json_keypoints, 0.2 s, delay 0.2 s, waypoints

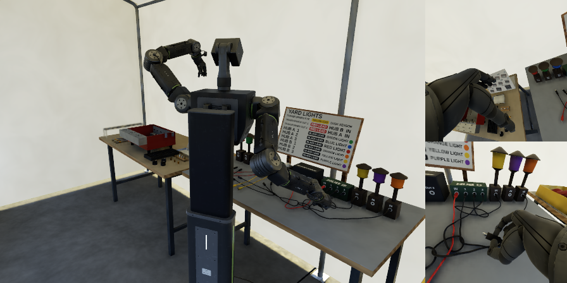R 130 -466 886, 47 26 -85, 50 -87 1, 2, tips 14 27 90, 17 46 92, 6 38 53, -8 36 47, -18 35 43. L 478 305 1465, 0 0 -100, -100 0 0, 81, tips 13 10 103, 18 -89 104, 3 -90 105, -11 -90 102, -24 -88 86. Base. Camera -1211 -461 1570, 89 37 -28, 38 -92 0
{"right": {"points": [74.2, -497.1, 987.4, 124.6, -456.7, 885.6, 135.6, -475.8, 885.9], "thumb": [14.5, 27.3, 90.3], "index": [17.1, 46.3, 91.9], "middle": [5.7, 37.7, 52.8], "ring": [-8.3, 36.0, 47.0], "little": [-18.3, 34.9, 42.6]}, "left": {"points": [478.5, 305.4, 1585.3, 428.1, 305.3, 1465.3, 528.7, 305.3, 1465.3], "thumb": [12.7, 10.4, 103.3], "index": [17.7, -89.0, 104.2], "middle": [3.3, -89.5, 105.2], "ring": [-10.6, -90.1, 102.1], "little": [-23.6, -87.9, 85.7]}, "base": [0.0, 0.0, 0.000]}

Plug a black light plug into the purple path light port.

{"right": {"points": [83.9, -533.9, 988.6, 142.9, -509.9, 886.4, 148.7, -529.9, 887.2], "thumb": [15.5, 37.8, 85.5], "index": [17.4, 36.8, 86.2], "ring": [-8.3, 36.1, 46.8], "little": [-17.8, 34.1, 43.3]}, "left": {"points": [478.7, 306.0, 1585.1, 428.3, 305.9, 1465.1, 528.9, 305.9, 1465.1]}, "base": [-0.1, 0.1, 0.000]}
